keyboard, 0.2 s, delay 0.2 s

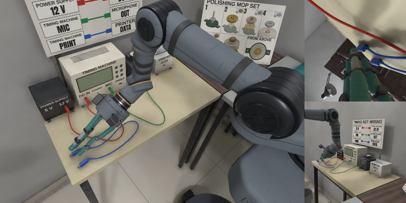R -204 592 307, -66 50 -56, 38 87 32, 23. Camera 633, 5 75 66, 100 -7 0

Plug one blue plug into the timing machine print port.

> f3 x3
